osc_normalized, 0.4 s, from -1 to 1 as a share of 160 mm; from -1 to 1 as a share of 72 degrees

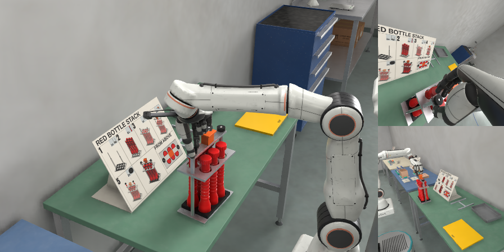R 554 19 298, -10 -10 -99, 47 -88 4, 33, tips 19 38 176, 34 92 178, 8 93 178, -15 60 81, -31 59 73. Base. Camera -76 1024 1052, 47 -73 -49, -84 -54 0

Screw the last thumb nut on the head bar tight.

[-0.011, -0.005, 0.003, 0.022, -0.002, 0.504, 0.40, 0.007, 0.014, 0.006, -0.007, -0.013, 0.004, 0.001, -0.007, 0.004, 0.001, -0.008, 0.030, -0.002, 0.000, 0.024, 0.000, 0.000, 0.000]
